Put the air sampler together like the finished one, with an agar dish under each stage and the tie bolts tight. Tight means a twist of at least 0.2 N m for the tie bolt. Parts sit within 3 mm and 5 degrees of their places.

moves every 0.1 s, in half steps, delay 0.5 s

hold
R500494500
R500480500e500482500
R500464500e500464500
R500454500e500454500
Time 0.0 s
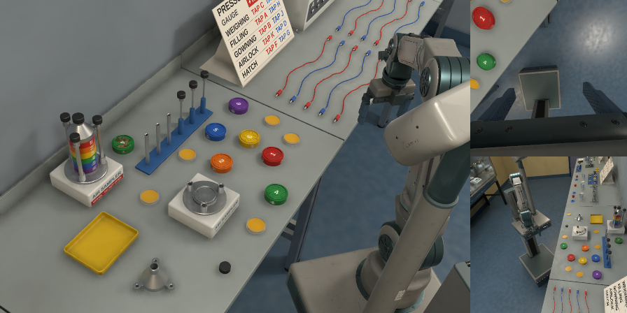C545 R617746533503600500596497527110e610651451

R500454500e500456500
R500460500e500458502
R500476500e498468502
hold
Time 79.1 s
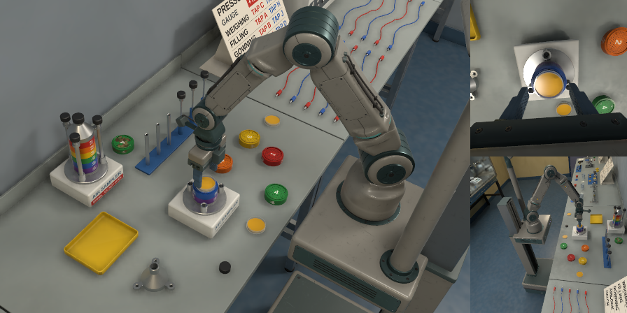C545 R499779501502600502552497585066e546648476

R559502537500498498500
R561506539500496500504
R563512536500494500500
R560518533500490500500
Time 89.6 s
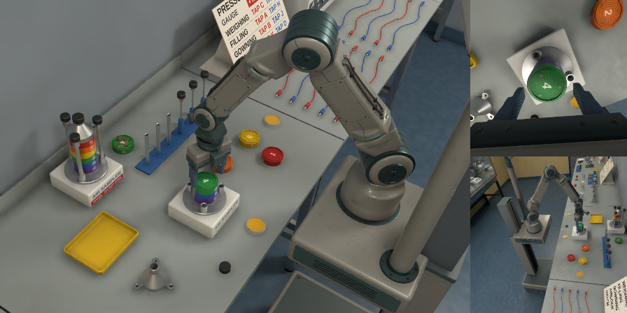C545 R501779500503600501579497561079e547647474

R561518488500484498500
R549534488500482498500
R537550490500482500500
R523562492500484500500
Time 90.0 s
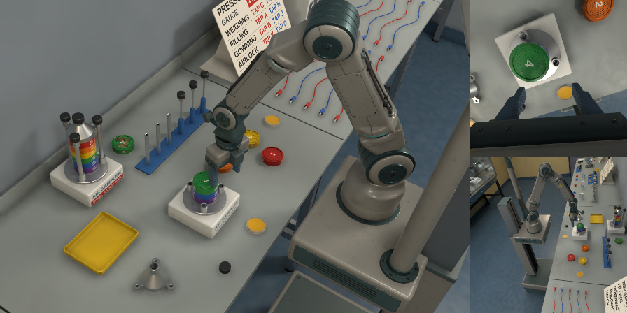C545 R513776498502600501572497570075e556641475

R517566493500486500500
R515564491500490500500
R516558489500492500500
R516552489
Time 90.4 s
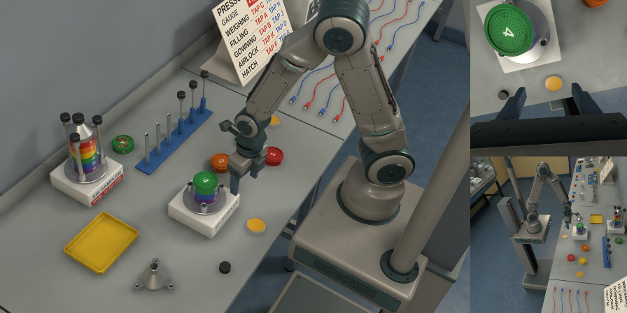C545 R526780495502600502562497578074e558640477

R518546489
R518538489
R516532489
R511524492
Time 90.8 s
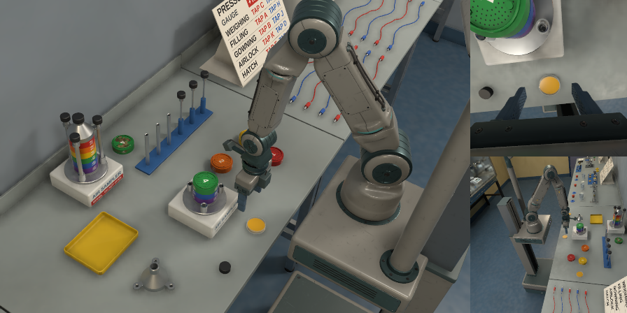C545 R530794493502600502554497584074e547647485

R507518495
R508514497
R508514497
hold
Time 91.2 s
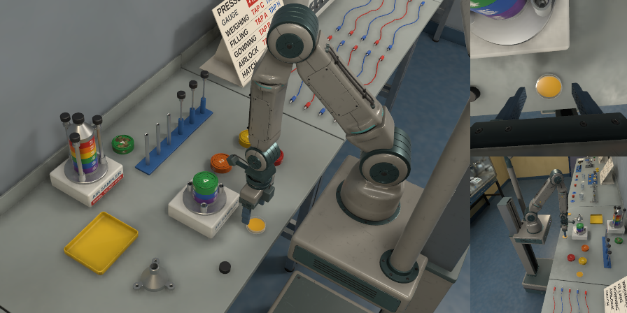C545 R534804491502600502552497585074e539656491

hold
hold
R502508500500498500496
R502518498500498500492
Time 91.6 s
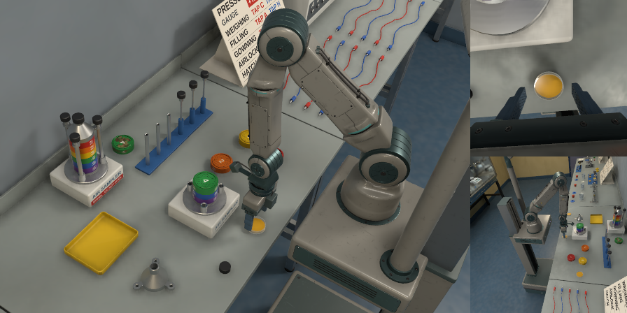C545 R536808489502600502552497585074e535660494

R502522498e485524521
R500520500
R502518500
R500514498
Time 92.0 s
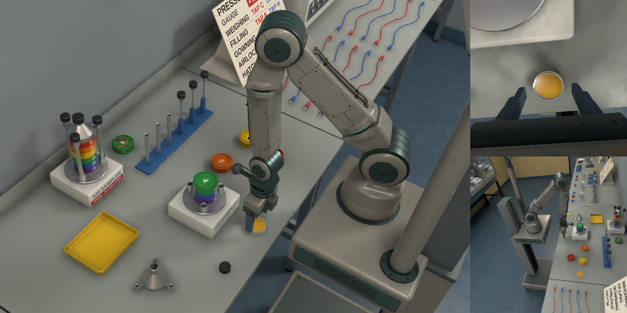C545 R536809489502600502552497585074e534661495

R500508500
R500502500500500500503
hold
R500500500500500500478
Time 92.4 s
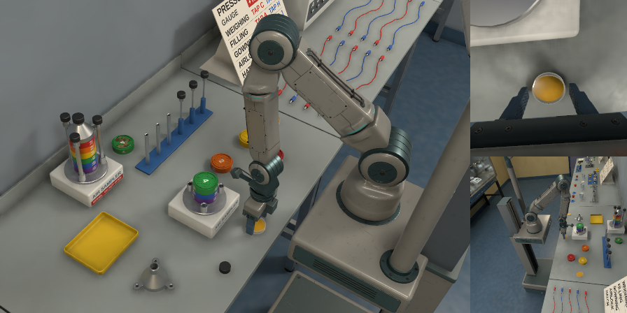C545 R536813489502600502552497586066e531666498

hold
hold
hold
hold
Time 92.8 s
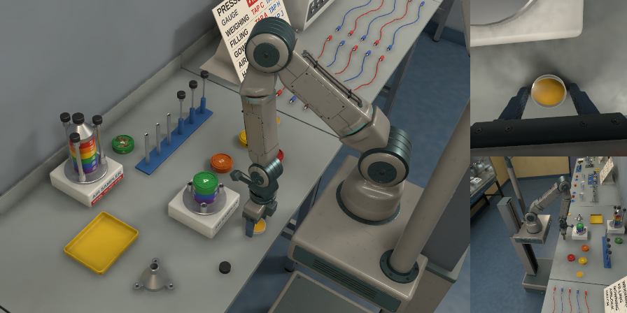C545 R536815489502600502552497586069e530668499

R500500500500500500492
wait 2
R500494500
R498488502
R495480505
R493472505
R491460506
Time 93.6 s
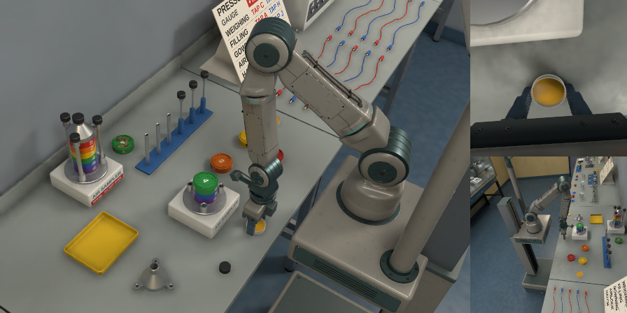C545 R536815489502600502552497586054e530668499

R489450506
R485438509
R483430509
R483426509
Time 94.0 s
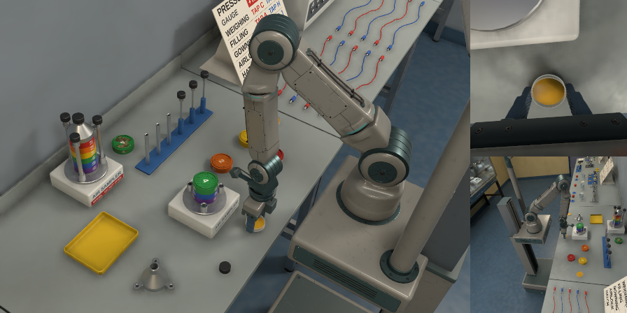C545 R536812489502600502552497586054e532665498

R484424511
R482426511
R480428511
R470434513
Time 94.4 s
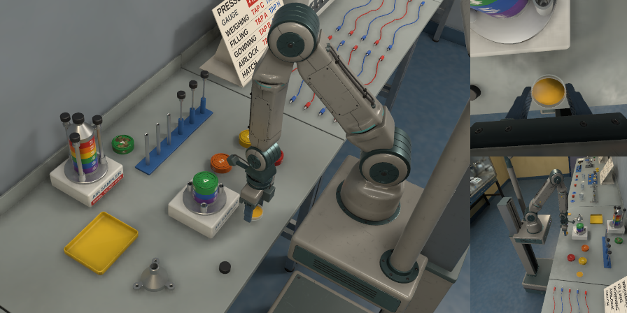C545 R533800491502600502552497586054e540654491

R458444515
R444466517
R432484517
R432496515
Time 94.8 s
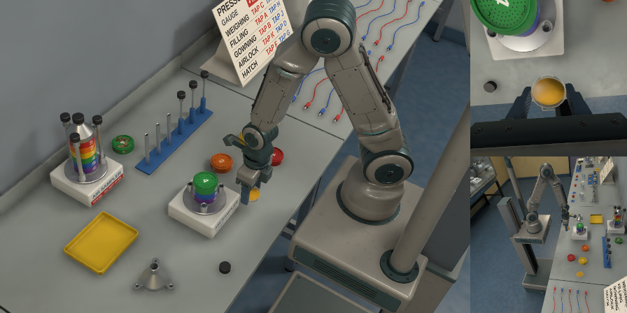C545 R529784493502600502552497586054e554642479

R437500512
R443500511
R449502512
R459506511
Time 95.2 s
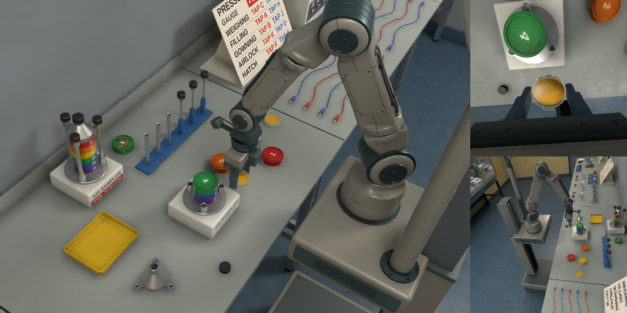C545 R519774496502600502552497586054e561638475

R467506507
R476508504
R484510503
R492514501
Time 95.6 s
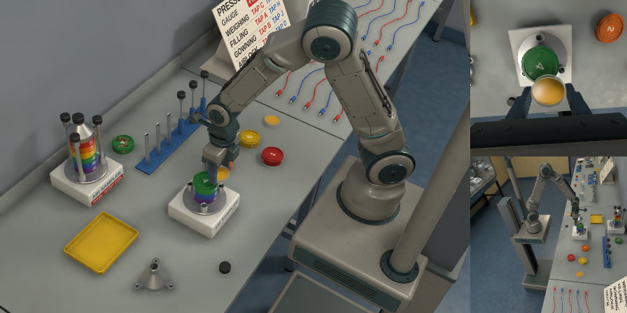C545 R506774499502600502552497586054e554642474

R496514501
hold
hold
hold
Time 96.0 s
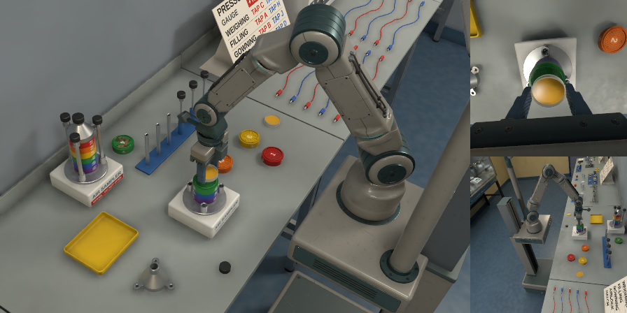C545 R500776500502600502552497586054e549646475

R502504500
R500510500
R500512500
R500512500
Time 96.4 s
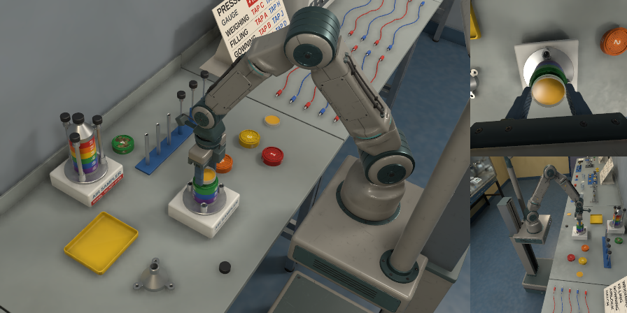C545 R499778501502600502552497586054e546647476

R500510502
R500508502
hold
R500502500
hold
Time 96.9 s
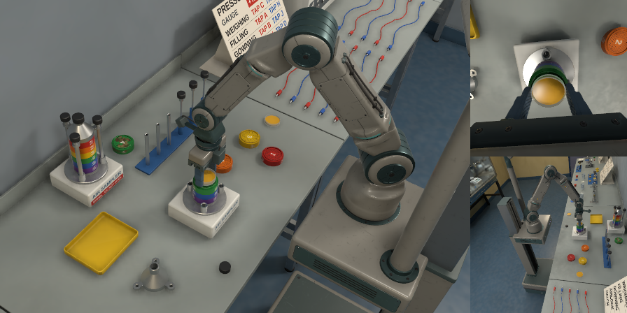C545 R499780500502600502552497586054e545648476

hold
R500502500500500500515
R500502500500500500512
hold
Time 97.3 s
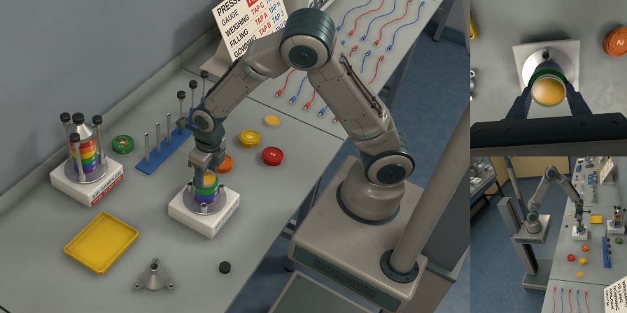C545 R499781501502600502552497586054e544649476

hold
hold
R500500500500500500507
hold
hold
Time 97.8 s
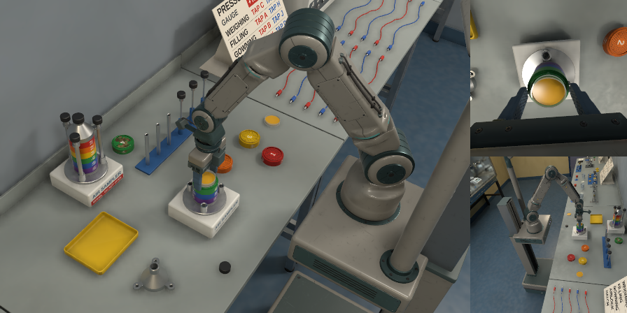C545 R499781501502600502552497586069e544649476

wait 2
R502490500
R502480502
R503468506500502500500
R506462511500502500503
R513462528500504500500
R520470545500506500503
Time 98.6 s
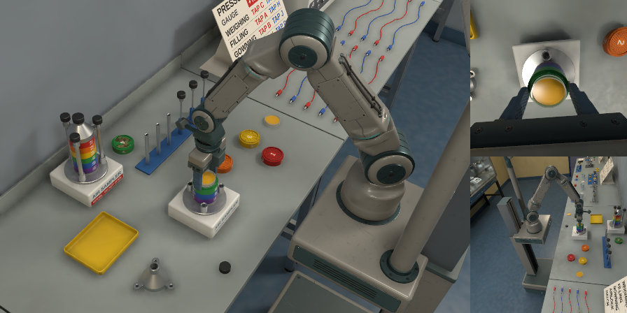C545 R499781501502600502552497586066e544649476

R529482564500508500500
R535494575500510500503
R538504581500512500500
R538510581500512500500
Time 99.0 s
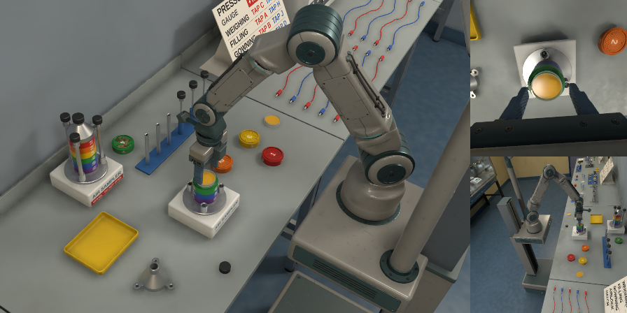C545 R499775502502600502552497585069e548646476

R538518581500512500500
R536526583500512500504
R536530583500510500500
R536532583500510500500
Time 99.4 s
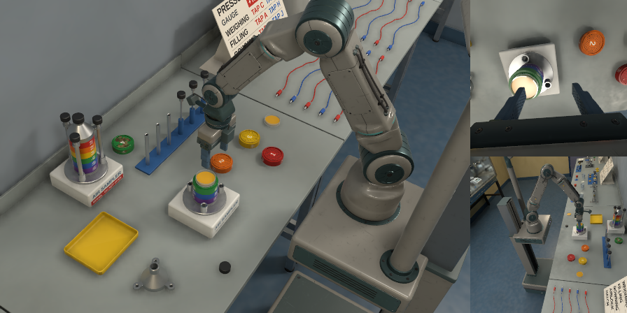C545 R505771514502600502557497582075e553643482

R538530581500510500500
R538530581502512500505
R538532581502512500500
R537532579500510500500
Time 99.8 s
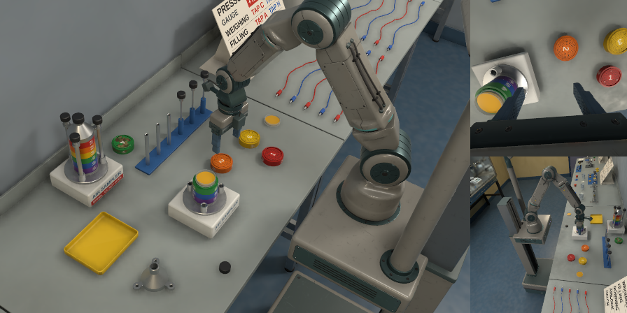C545 R513775532502600501564498577079e552645492

R537532577500510500500e495532556
R534530573500510500503
R531530566500510500500
R528534560502508500500
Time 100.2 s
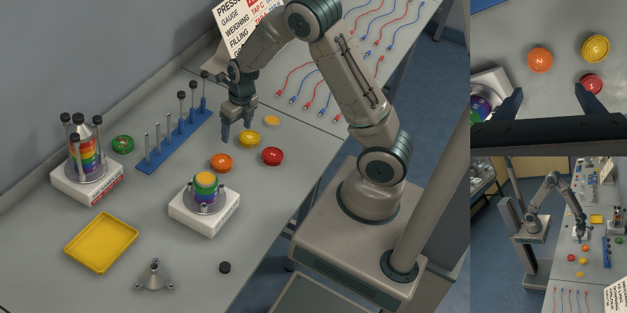C545 R521781549502600501570498571084e550650505

R522540547502506500500
R514546534500504500500
R508548521
R506546511
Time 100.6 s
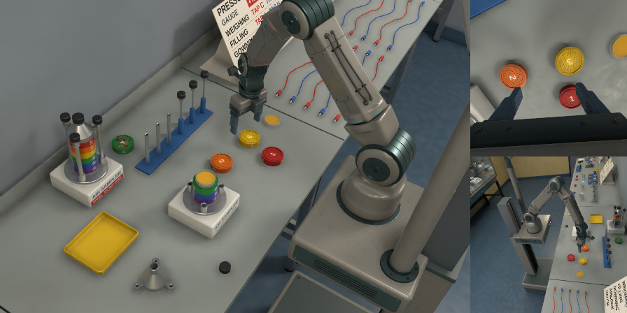C545 R529788566502600501575498566087e549657517

R503540504
R502534500
R500526500
R500520498
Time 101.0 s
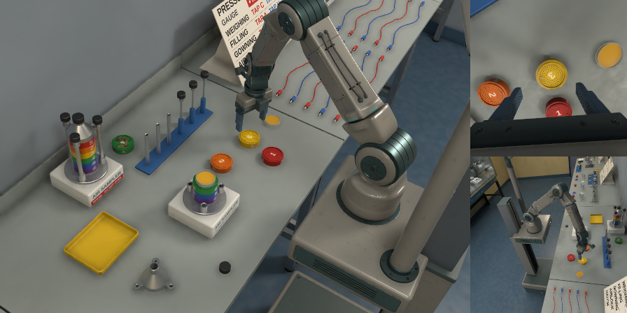C545 R533797576503600501578497562087e549665527

hold
R500502500
hold
hold
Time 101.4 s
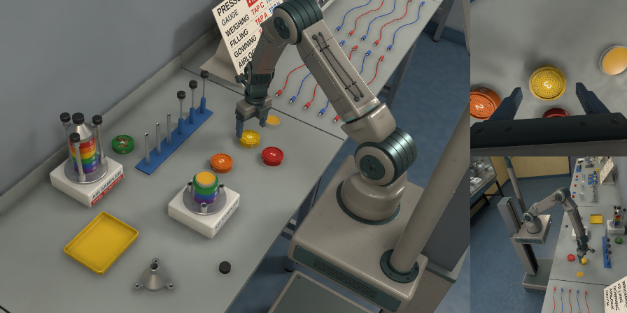C545 R534806578503600501578498562087e548671532

R498510500500502500503
R498518500500502500494
R500526500
R500526498502500500496
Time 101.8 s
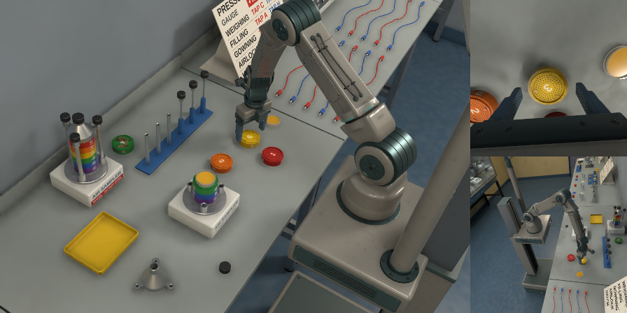C545 R534808578503600501578498562087e548673533

R500522498
R498516498
R500508500
R500502500
hold
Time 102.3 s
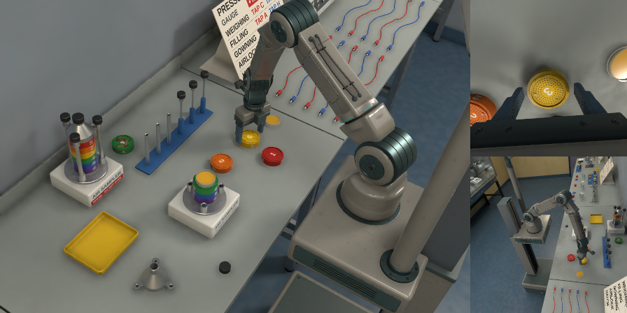C545 R534812578503600501579497561081e547675534

R500500500500500500460
R500500500500500500460
R500500500500500500460
R500500500500500500490
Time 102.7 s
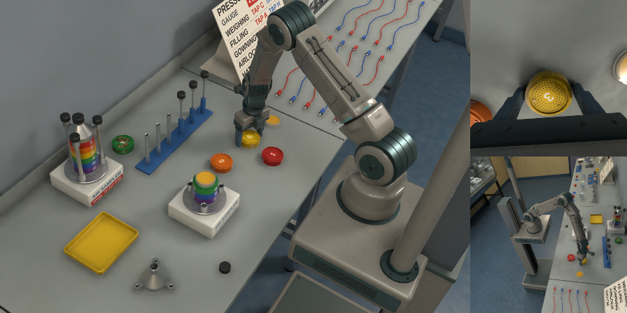C545 R534815578503600502579497561079e546678536

R500500500500500500490
R500500500500500500490
hold
hold
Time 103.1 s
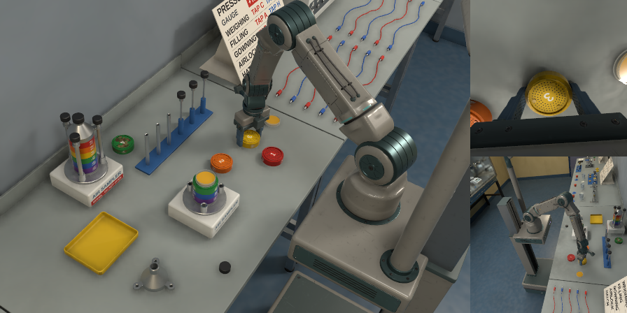C545 R534815578503600501579497561069e546678536

R500494500
R500486500
R500478500
R500470498
R500458498
R498448498500498500500
R494440489500496500500
R488436476500492500500
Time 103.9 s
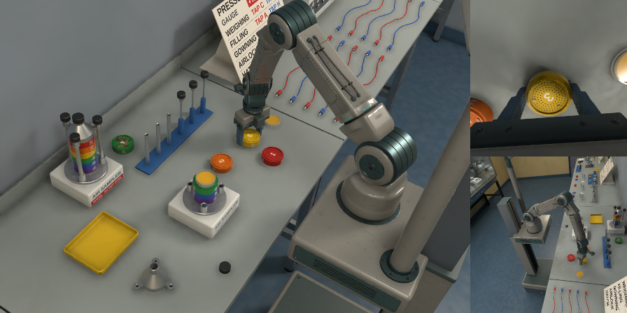C545 R534813578503600502579497561069e546677535

R483444460500488500500
R477458449498486500500
R475468445498486500500
R472468444500484500500e494470450
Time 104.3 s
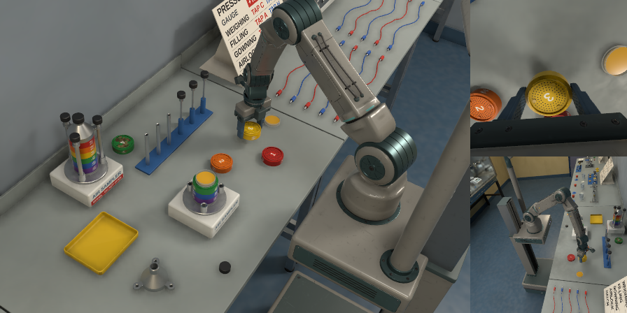C545 R533804577502600502578497562069e548671531

R474468443500484500500
R474468443500484500500
R475470445500484498500
R474468443500482498500
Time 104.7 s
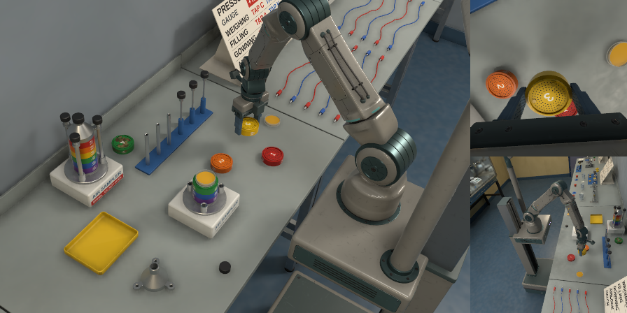C545 R529793568502600501573498569069e549661522

R472468442500484500500
R474468441500484500500
R474468443498484500500
R474468443498484500500
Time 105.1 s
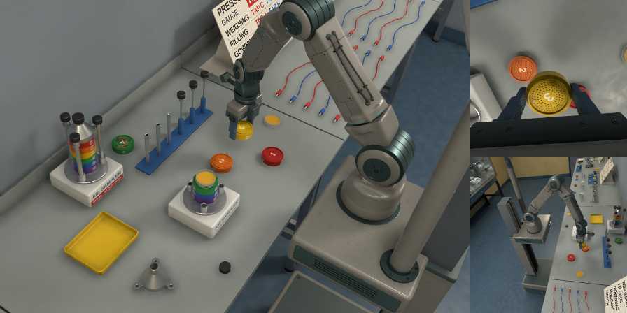C545 R524787556502600502564497577069e549655512

R474470441500484500500
R472472442500482500500
R472476440500482500500
R472482440500484500500
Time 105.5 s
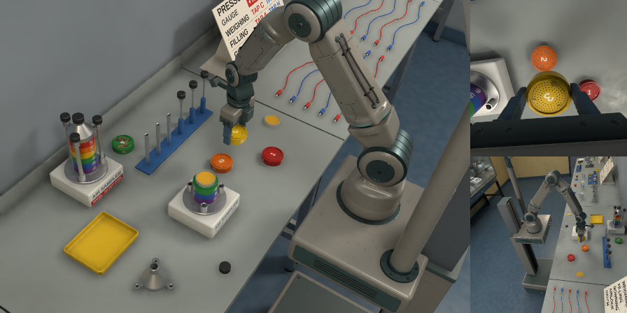C545 R518780544502600503554497584069e550649502

R472488438500484500500
R472494438498484500500
R472500438498484500500
R474500441500484500500
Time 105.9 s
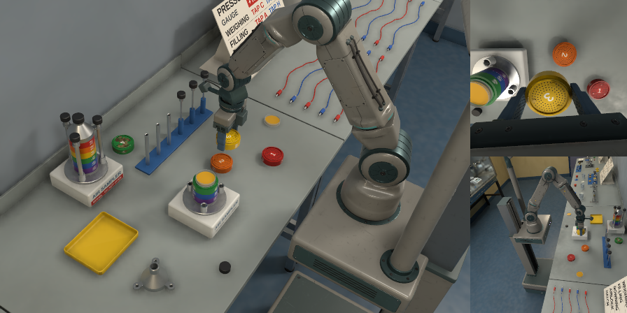C545 R512774531502600503543497590069e553645494

R477500445500486500500
R477500449500488500500
R479504457500490500500
R482508464500490500500
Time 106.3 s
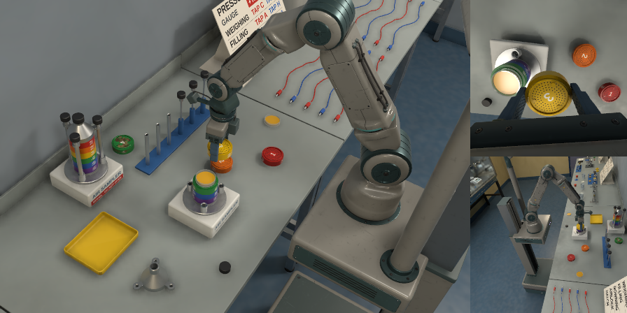C545 R506772518501600502532497595069e554643487

R488514474
R493518481498496500500
R496520490e485510492
R498516498500498500500
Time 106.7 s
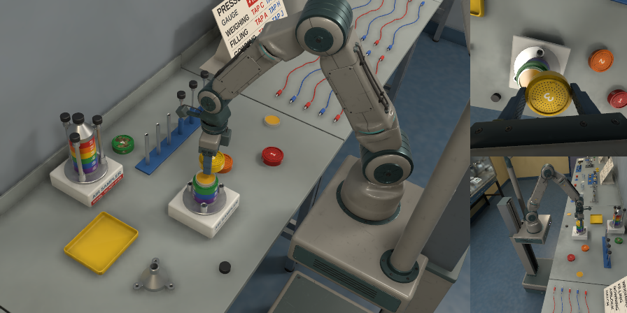C545 R501772506501600503523497597069e552643482

R500510500
R500502500
hold
hold
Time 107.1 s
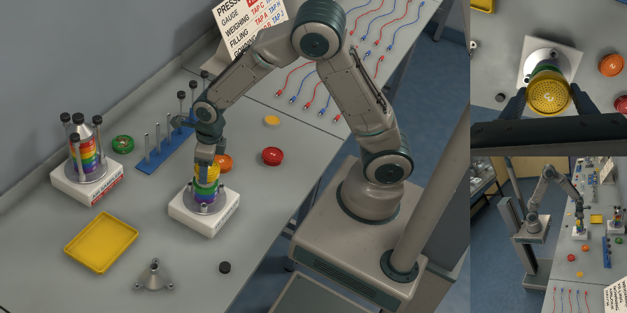C545 R499775501501600502518498598069e550645480

R500502498
R500508498
R500512498
R498512498
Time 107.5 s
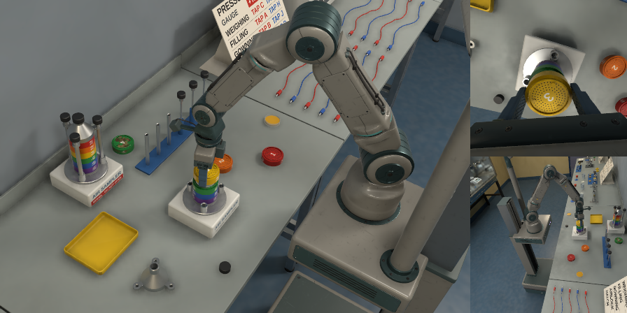C545 R498777501501600502518497598069e548646479

R498512498
R500512500
R500510500
R500508500
hold
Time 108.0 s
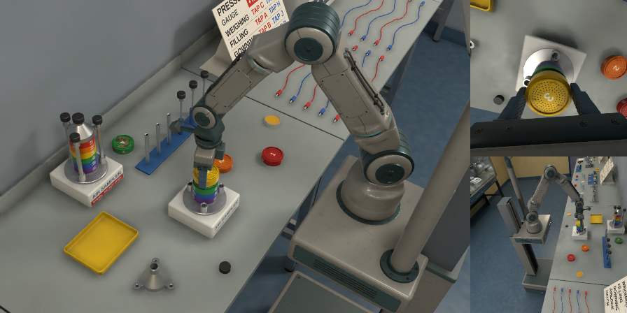C545 R498779500501600502518497598069e547647479

hold
hold
R500500500500500502514
R500500500500500500510
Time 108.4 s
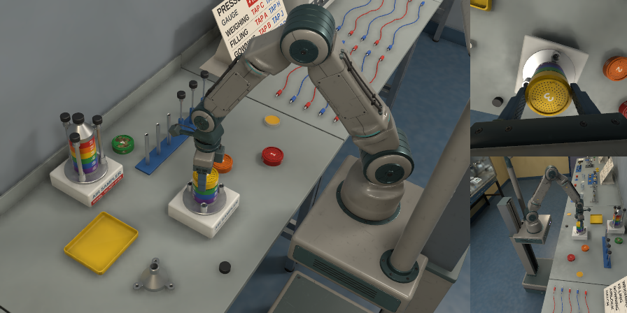C545 R498781500501600502518497598069e545648479

R500500500500500500500
hold
hold
hold
R502490500
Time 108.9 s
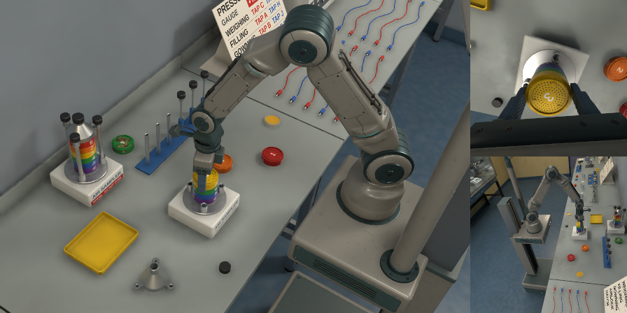C545 R498782500501600503518497598071e544649480

R502478500
R502468498
R499460492
R496458476
R493458459500500500503
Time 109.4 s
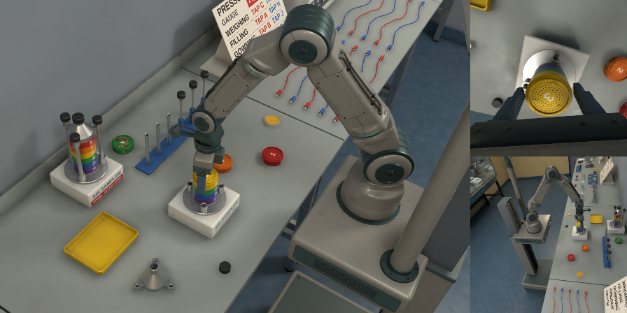C545 R498782500501600503518497598079e544649480

R489472435
R486488417500500500494
R485500407
R486504405
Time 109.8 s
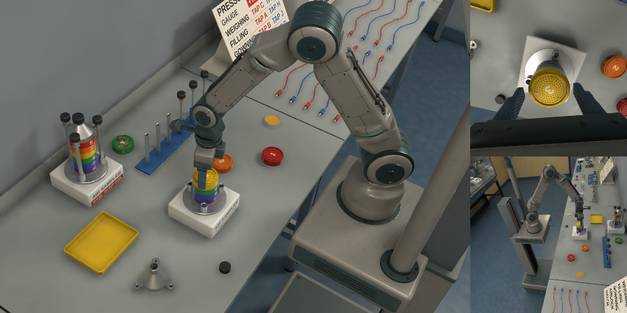C545 R498776499501600503518497598079e549645478

R486510405
R488516405
R487524407
R485526409500500500503
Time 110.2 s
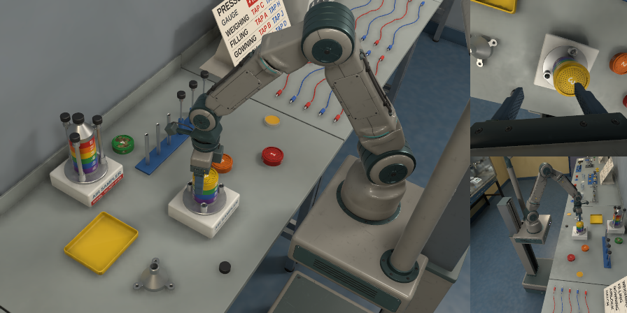C545 R496770486501600503518497598076e553643471

R487528409
R487528407500500500495
R487528407
R487528409
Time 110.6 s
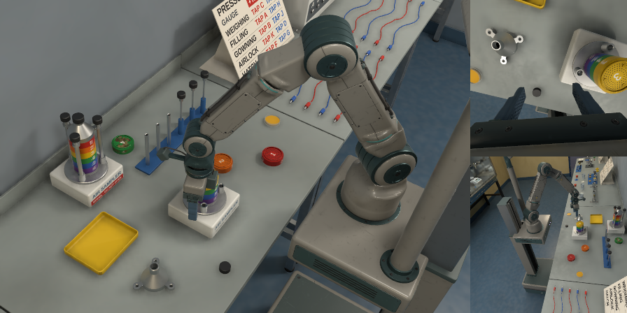C545 R493772466501600503518497598076e552644462

R487528409
R487528409
R487528411
R490528414498500500503e493538446
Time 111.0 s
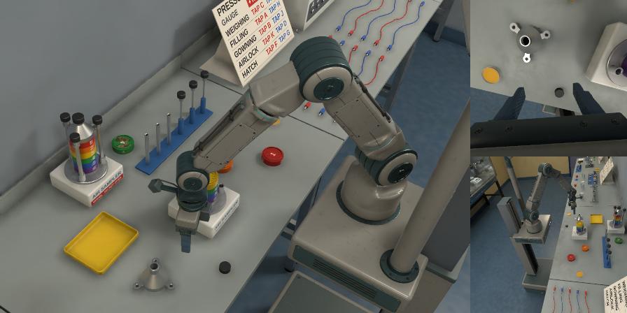C545 R490777446501600503518497598074e548650451

R491530422
R491532431500500502496
R489540447500500502500
R492546461
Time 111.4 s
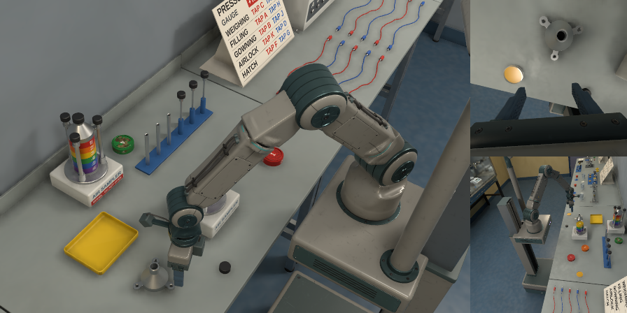C545 R487784427501600503518497598075e545657440

R496550478
R498548490
R501544496
R500536498
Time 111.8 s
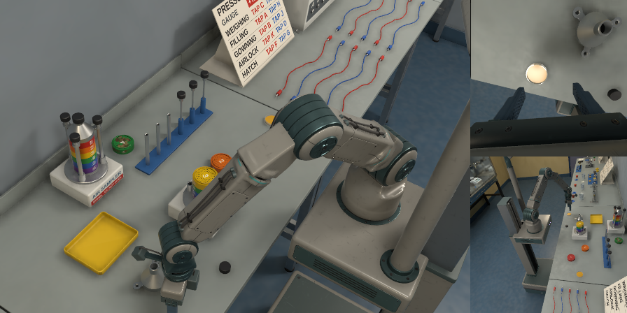C545 R485790410501600503518497598074e543665429

R500528500
R500520502
R500516500
R500514500
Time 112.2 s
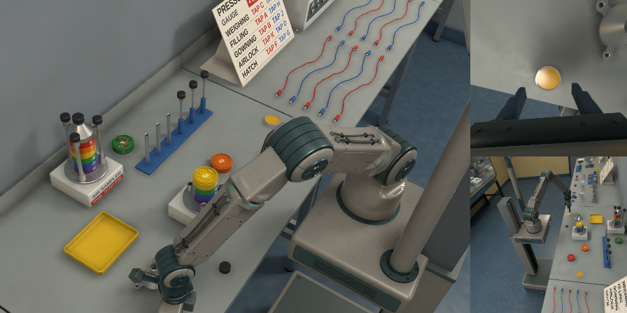C545 R484800404501600503518497598074e540674424

R500510502
hold
hold
hold
